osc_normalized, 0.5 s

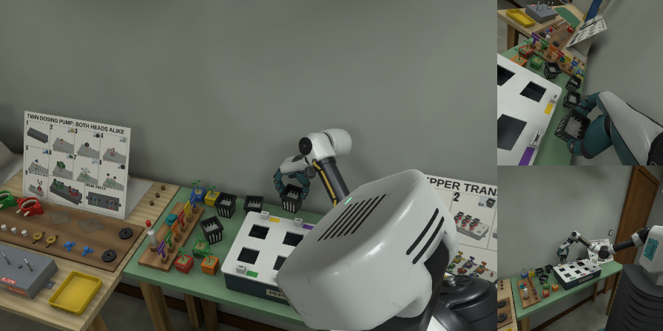R 631 -299 155, 1 0 -100, 84 54 1, 51, tips 15 13 124, 24 79 125, 6 79 125, -10 42 57, -22 42 51. Base. Camera -149 195 997, 71 -33 -63, -46 -89 -6

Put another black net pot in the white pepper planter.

[-0.503, 0.385, 0.297, 0.003, 0.007, 0.139, 0.23, 0.000, 0.000, 0.000, 0.000, 0.000, 0.000, 0.000, 0.000, 0.000, 0.000, 0.011, -0.005, 0.000, 0.000, 0.000, 0.000, 0.000, 0.000]
